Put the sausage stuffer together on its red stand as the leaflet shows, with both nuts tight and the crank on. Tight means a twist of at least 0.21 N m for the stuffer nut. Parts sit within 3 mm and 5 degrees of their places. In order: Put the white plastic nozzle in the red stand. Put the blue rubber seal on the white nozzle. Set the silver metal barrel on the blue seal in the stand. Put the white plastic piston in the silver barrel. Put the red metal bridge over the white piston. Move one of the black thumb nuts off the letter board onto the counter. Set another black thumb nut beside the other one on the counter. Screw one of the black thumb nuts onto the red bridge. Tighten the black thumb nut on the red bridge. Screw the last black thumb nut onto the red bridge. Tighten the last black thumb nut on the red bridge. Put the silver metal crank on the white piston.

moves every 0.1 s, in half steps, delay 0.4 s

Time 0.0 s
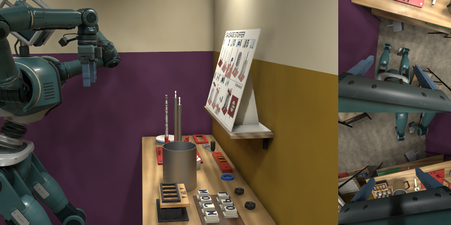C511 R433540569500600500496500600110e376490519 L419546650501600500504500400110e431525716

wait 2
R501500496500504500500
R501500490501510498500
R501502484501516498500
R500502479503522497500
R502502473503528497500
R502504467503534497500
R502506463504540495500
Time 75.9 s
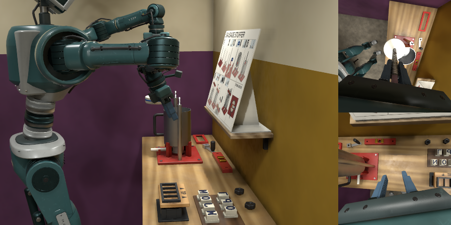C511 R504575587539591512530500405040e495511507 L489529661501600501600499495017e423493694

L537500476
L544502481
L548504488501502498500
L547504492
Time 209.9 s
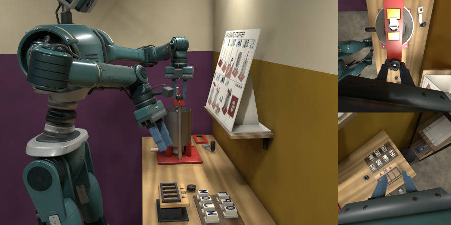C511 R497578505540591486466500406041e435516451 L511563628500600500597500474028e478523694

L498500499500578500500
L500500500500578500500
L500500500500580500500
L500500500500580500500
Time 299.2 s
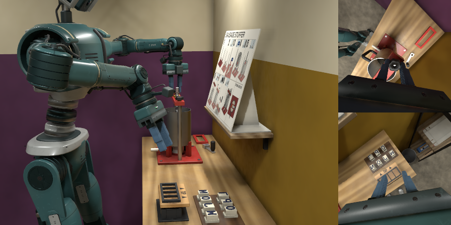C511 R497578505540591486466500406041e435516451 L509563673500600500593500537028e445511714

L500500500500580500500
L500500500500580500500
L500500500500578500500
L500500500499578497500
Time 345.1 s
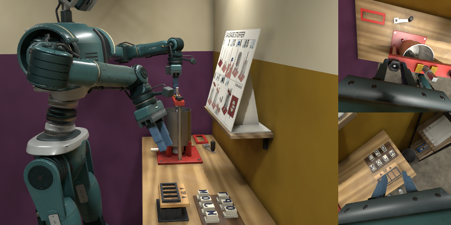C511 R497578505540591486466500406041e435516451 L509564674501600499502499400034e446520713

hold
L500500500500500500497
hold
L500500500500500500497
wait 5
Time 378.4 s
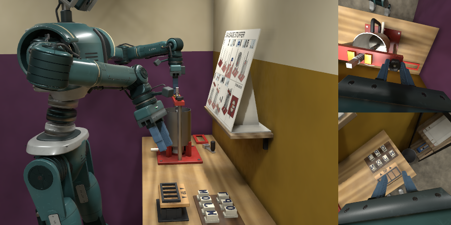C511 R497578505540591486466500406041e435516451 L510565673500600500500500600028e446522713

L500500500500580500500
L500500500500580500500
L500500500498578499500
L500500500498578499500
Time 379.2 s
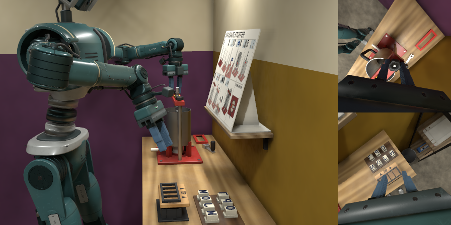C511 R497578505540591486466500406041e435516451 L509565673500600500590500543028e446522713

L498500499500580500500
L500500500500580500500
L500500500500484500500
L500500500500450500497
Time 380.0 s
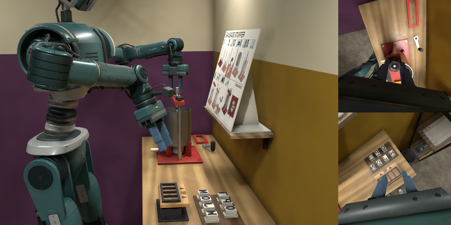C511 R497578505540591486466500406041e435516451 L509565673500600500595500470028e446522713

hold
hold
hold
hold
hold
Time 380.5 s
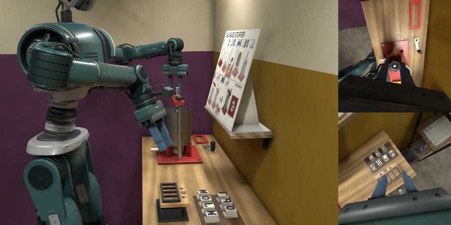C511 R497578505540591486466500406041e435516451 L509565673500600500596500471038e446522713

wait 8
L500500500500494500500
L500500500500472500500
L500500500500450500500
L500500500500440500500
L500500500500438500500
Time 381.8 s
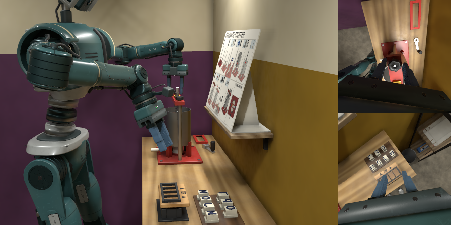C511 R497578505540591486466500406041e435516451 L509565673500600500596500473043e446522713

L500500500500440500500
L500500500500440500500
L500500500500440500500
L500500500499438502500
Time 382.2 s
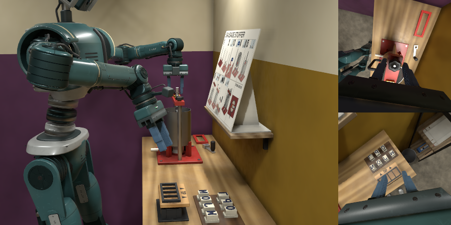C511 R497578505540591486466500406041e435516451 L509565673500600500599500515043e446522713

L500500500499444502500
L500500500500468500500
hold
L500500500500498500500
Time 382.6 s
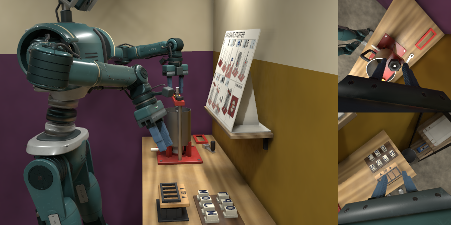C511 R497578505540591486466500406041e435516451 L509565673500600500585500552043e446522713

hold
hold
hold
hold
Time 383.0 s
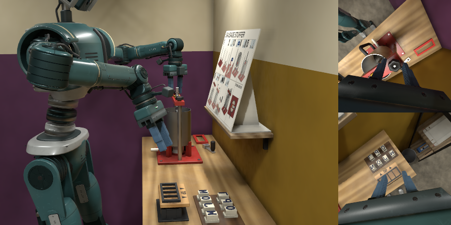C511 R497578505540591486466500406041e435516451 L509565673499600500573500569043e446522713

L500500500500502500497
hold
L500500500500500500497
L500500500500500500497
L500500500500500500497
L500500500500500500497
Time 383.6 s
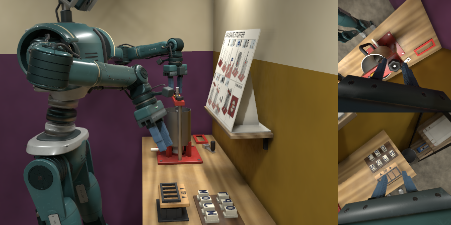C511 R497578505540591486466500406041e435516451 L509565673499600500573501568040e446522713

L500500500500500500497
L500500500500500500497
L500500500500500500497
L500500500500500500497
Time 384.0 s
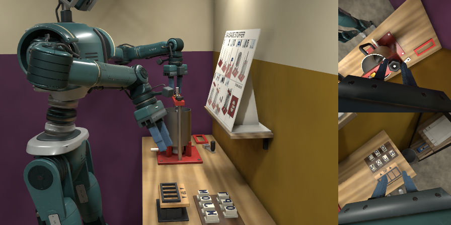C511 R497578505540591486466500406041e435516451 L509565673499600500573501568034e446522713

L500500500500500500497
L500500500500500500497
L500500500500500500497
L500500500500500500497
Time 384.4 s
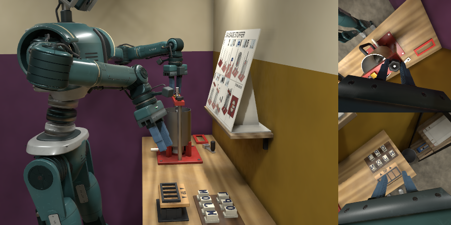C511 R497578505540591486466500406041e435516451 L509565673499600500573501568028e446522713

hold
L500500500500500500497
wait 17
L500500500500508500500
L500500500500518500500
L500500500500522500500
L500500500500500500500
hold
L500500500500496500500
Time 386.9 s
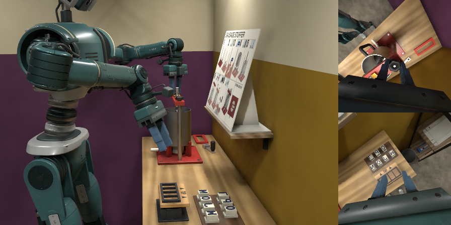C511 R497578505540591486466500406041e435516451 L509565673499600500576500565028e446522713

hold
hold
L500500500500500500515
hold
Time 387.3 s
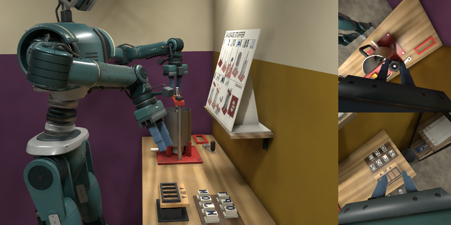C511 R497578505540591486466500406041e435516451 L509565673499600500577500564028e446522713

hold
hold
hold
hold
hold
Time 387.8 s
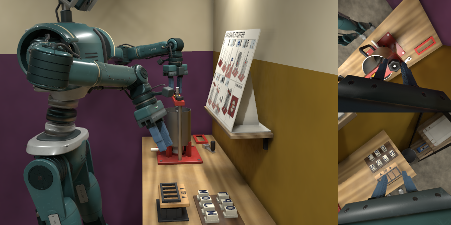C511 R497578505540591486466500406041e435516451 L509565673499600500577500564043e446522713

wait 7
L498482499500500500505
L498464499
L500456500
L504458501496502499497
L521478507489510494500
L542500514485518489500
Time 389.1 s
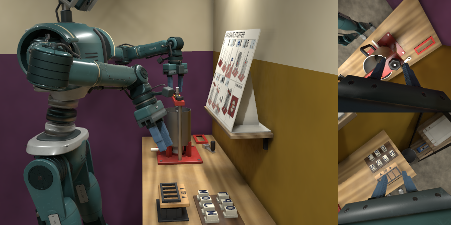C511 R497578505540591486466500406041e435516451 L509562673500600500577500564048e446522713

L563520525481520488500
L578530532479520487500
L576534531480520485500
L568536524482520486500
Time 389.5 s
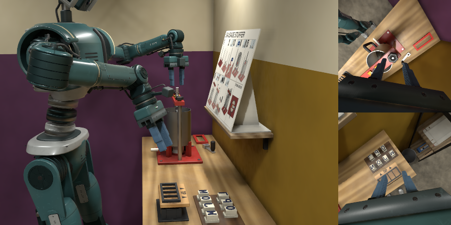C511 R497578505540591486466500406041e435516451 L512555674503600495580501560045e447521713

L555540513483516488500
L541546505484512491500
L531554502487510494500
L525562502487510494500
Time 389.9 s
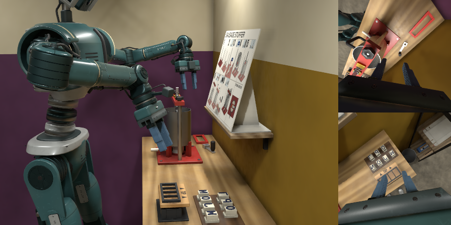C511 R497578505540591486466500406041e435516451 L530563681511597476589501545045e452528710

L521570499487508494500
L520576496487508494500
L518578495487508494500
L517578493489508494500
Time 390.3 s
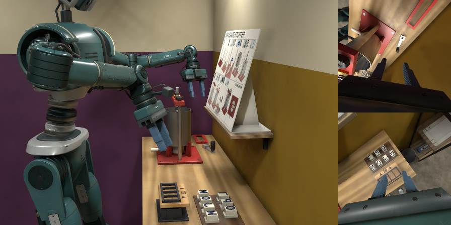C511 R497578505540591486466500406041e435516451 L536572681513593466593501538045e455532708

L514576494491506495500
L511576497492504498500
L509578497
L511574497
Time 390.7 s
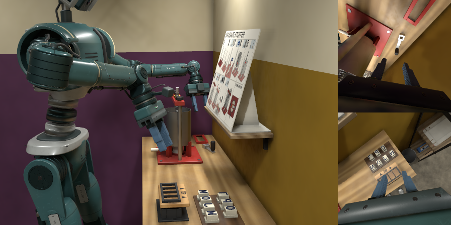C511 R497578505540591486466500406041e435516451 L541591680515588455595500531045e458542703

L512568495
L512562495
L508546496
L504528499
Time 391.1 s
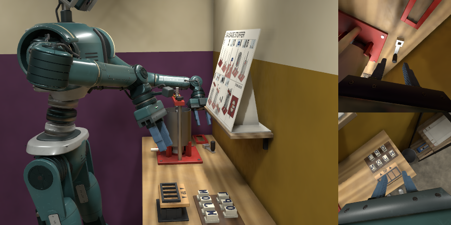C511 R497578505540591486466500406041e435516451 L543606680514586451596500529045e461547698

L502512501
hold
hold
hold
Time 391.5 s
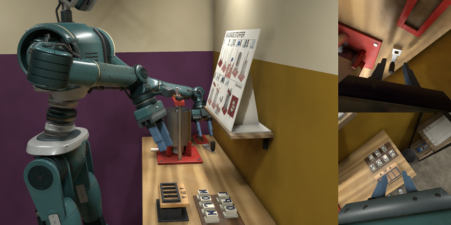C511 R497578505540591486466500406041e435516451 L545618679515586451596500529045e466552692

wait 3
L500504500500500500503
L500510500
L501516498500500500496
L500522500
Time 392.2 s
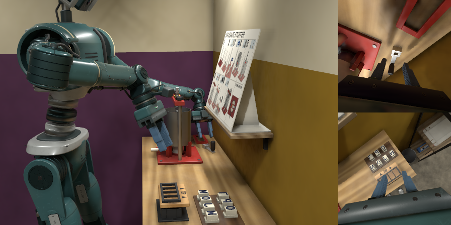C511 R497578505540591486466500406041e435516451 L545619679515586452596500529045e466552691

L502526501
L502528501
L501526498
L501522498
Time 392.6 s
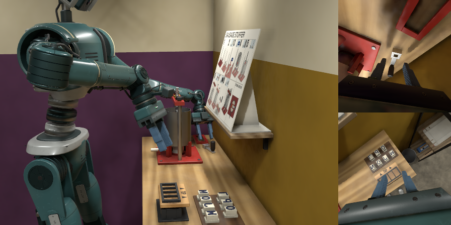C511 R497578505540591486466500406041e435516451 L545621679515586452596500529044e467553690

L501516498
L503512499
hold
hold
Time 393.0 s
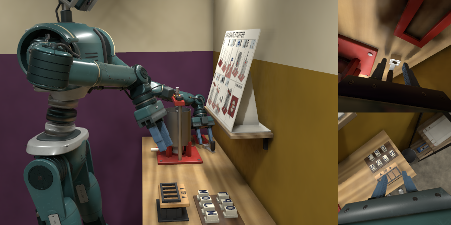C511 R497578505540591486466500406041e435516451 L546627678515586451596500529044e470554686

hold
L497500501500500500460
L500500500500500500460
L500500500500500500462
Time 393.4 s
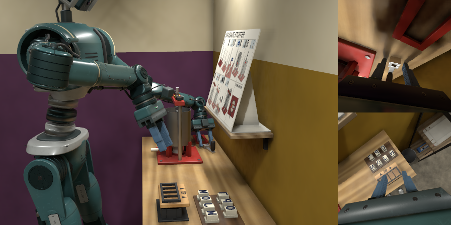C511 R497578505540591486466500406041e435516451 L546629678515586452596500529044e471554684

hold
hold
hold
hold
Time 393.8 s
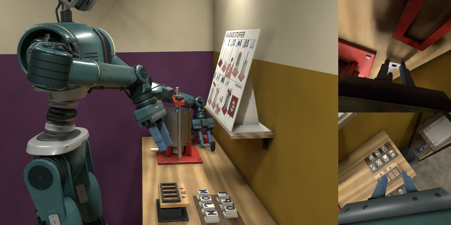C511 R497578505540591486466500406041e435516451 L546629678515586452596500529028e471555685

hold
L500488500
L498474499
L498458499
L498446499
L500440500
L500438500498502499500
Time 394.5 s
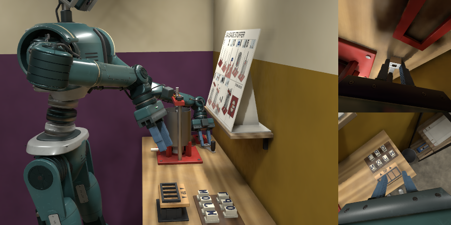C511 R497578505540591486466500406041e435516451 L546628678515586452596500529027e469554687

L498436499
L496432499
L496432501500502500500e488482519
L495432503
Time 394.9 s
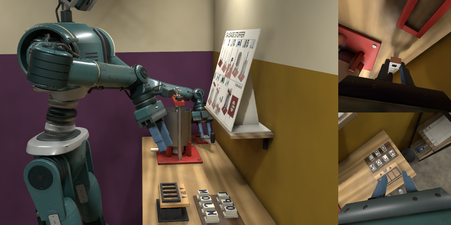C511 R497578505540591486466500406041e435516451 L546616678515586452596500529027e465550693

L493434502
L493432502498502499500
L494434500
L494438500499502502500
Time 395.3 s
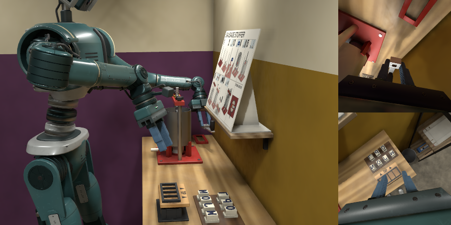C511 R497578505540591486466500406041e435515451 L545601678514586452596499528027e462546698

L492440498500504500500
L491440495
L487434494498504499500
L484432491
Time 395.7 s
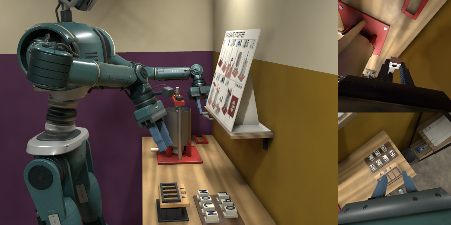C511 R497578505540591486466500406041e435515451 L543587679514586451596499527027e461541702

L482428486499504502500
L478422484500506500500
L477426480500506500500
L476434476
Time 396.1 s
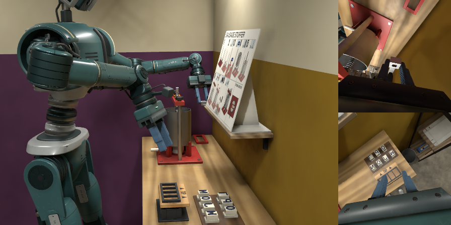C511 R497578505540591486466500406041e435515451 L541575678513586451597499524027e460537704

L473446472497504501500
L469456471498506499500
L467474471500506500500
L466488470500506500500
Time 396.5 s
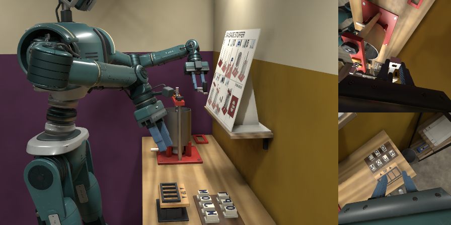C511 R497578505540591486466500406041e435515451 L536557674511586451598499521027e458531706

L462498467499506502500
L457500463499506502500
L453498457498508499500
L448498454498508499500
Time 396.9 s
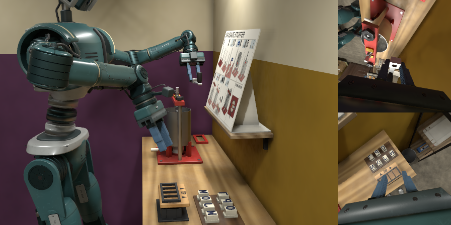C511 R497578505540591486466500406041e435515451 L529549667509586451599499517027e455528709

L449498456500506500500
L455498462500506500500
L467500471
L479500481497502501500
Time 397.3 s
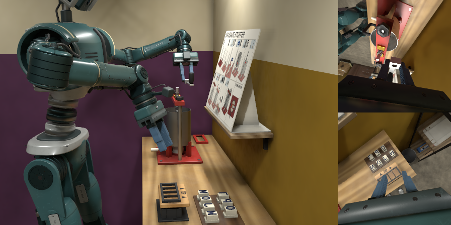C511 R497578505540591486466500406041e435515451 L521549660507586450599499513027e450526711

L489500490
hold
hold
hold
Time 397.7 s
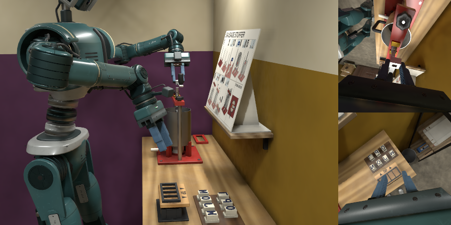C511 R497578505540591486466500406041e435515451 L511549651505587450600499509027e445521713

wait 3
L502502501
L503504499
L503508499
L502508501
L499510502
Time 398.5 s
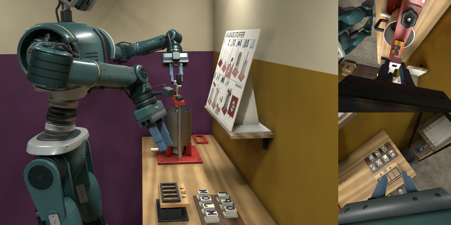C511 R497578505540591486466500406041e435515451 L510549650504586449600500508027e444520714

L499510502
L500508500
L502504501
hold
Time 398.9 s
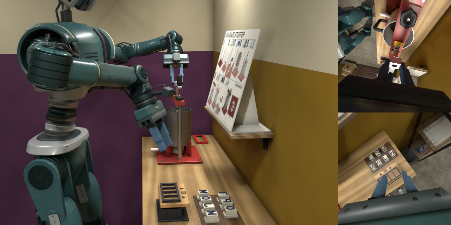C511 R497578505540591486466500406041e435515451 L510550650504586449600500508027e444520714

hold
hold
hold
hold
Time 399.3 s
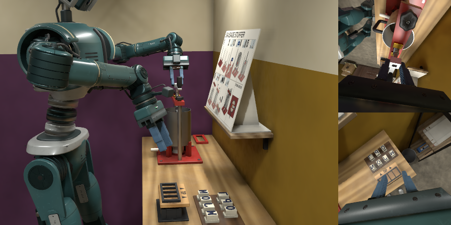C511 R497578505540591486466500406041e435515451 L510552650504586449600500508027e443520714

hold
L499500497
L497500497
hold
L500502500
L500504500
L500506500
L498506499
